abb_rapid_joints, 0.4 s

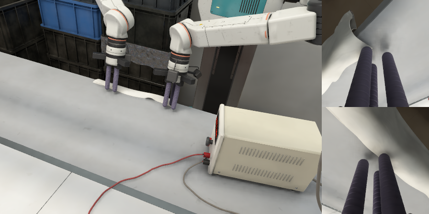R joints 101 87 54 133 -99 -74 -15, 450 -356 18, 26 0 -97, -97 1 -26, 20. L joints 92 5 69 108 -85 -87 104, 451 -122 18, 26 -1 -97, 50 86 13, 20. Torso joints 685. Camera 1152 67 569, -75 -24 -62, -36 93 8
T_ROB_R: MoveAbsJ [101.3,86.9,54.4,133.2,-98.9,-74.1,-15.2], vmax, fine, tool0;
T_ROB_R: g_MoveTo 20.5;
T_ROB_L: MoveAbsJ [92.3,4.7,68.5,108.2,-84.9,-86.7,103.5], vmax, fine, tool0;
T_ROB_L: g_MoveTo 20.5;
Set_torso [684.7];

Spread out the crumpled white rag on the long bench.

T_ROB_R: MoveAbsJ [101.5,83.8,54.4,130.0,-97.7,-72.7,-15.7], vmax, fine, tool0;
T_ROB_R: g_MoveTo 21.1;
T_ROB_L: MoveAbsJ [91.7,5.1,68.7,105.5,-84.7,-85.9,100.2], vmax, fine, tool0;
T_ROB_L: g_MoveTo 21.1;
